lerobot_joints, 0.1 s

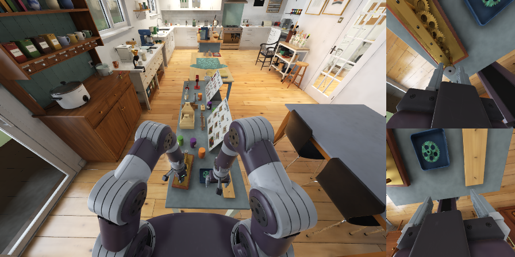R joints -12 16 40 115 1 8 11, 323 -131 134, 0 0 -100, 0 -100 0, 94. L joints -19 27 41 98 0 15 -35, 377 82 104, 0 0 -100, -81 -59 0, 35. Torso joints 807. Base. Camera 24 0 867, 72 0 -70, 0 -100 0
{"right_j1.pos": -12.4, "right_j2.pos": 16.4, "right_j3.pos": 40.1, "right_j4.pos": 115.5, "right_j5.pos": 1.2, "right_j6.pos": 7.9, "right_j7.pos": 11.4, "right_grip.pos": 100, "left_j1.pos": -18.8, "left_j2.pos": 26.5, "left_j3.pos": 41.2, "left_j4.pos": 97.6, "left_j5.pos": -0.3, "left_j6.pos": 14.6, "left_j7.pos": -34.6, "left_grip.pos": 38, "t1.pos": 807.2, "forward.pos": 0.0, "left.pos": 0.0, "turn_left.pos": 0.0}

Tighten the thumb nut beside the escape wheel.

{"right_j1.pos": -12.4, "right_j2.pos": 16.4, "right_j3.pos": 40.1, "right_j4.pos": 115.5, "right_j5.pos": 1.2, "right_j6.pos": 7.9, "right_j7.pos": 11.4, "right_grip.pos": 100, "left_j1.pos": -18.8, "left_j2.pos": 26.5, "left_j3.pos": 41.1, "left_j4.pos": 97.6, "left_j5.pos": -0.2, "left_j6.pos": 14.8, "left_j7.pos": -6.5, "left_grip.pos": 38, "t1.pos": 807.2, "forward.pos": 0.0, "left.pos": -0.1, "turn_left.pos": 0.0}
